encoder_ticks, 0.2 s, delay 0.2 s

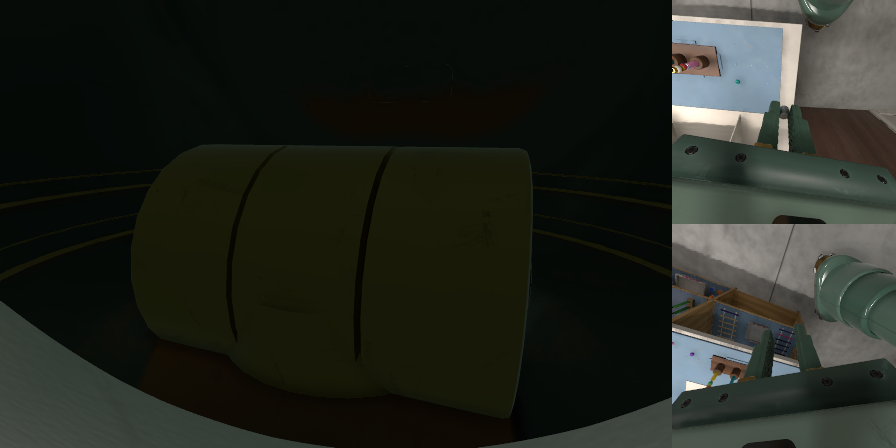R joints 23 6 -20 99 120 164 35, 415 -167 1070, 0 0 -100, -100 -8 0, 26. L joints 26 32 -31 105 96 -140 -40, 400 248 1074, 0 0 -100, -77 63 0, 12. Torso joints 564. Base. Camera -157 -55 1142, 91 35 -23, 36 -93 0
2309,2122,1823,3179,3419,3914,2442,26,2344,2416,1699,3248,3136,461,1598,12,564,0,0,2048

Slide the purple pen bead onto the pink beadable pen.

2310,2120,1827,3176,3420,3910,2441,26,2346,2414,1698,3245,3135,460,1599,9,564,31,-43,2125
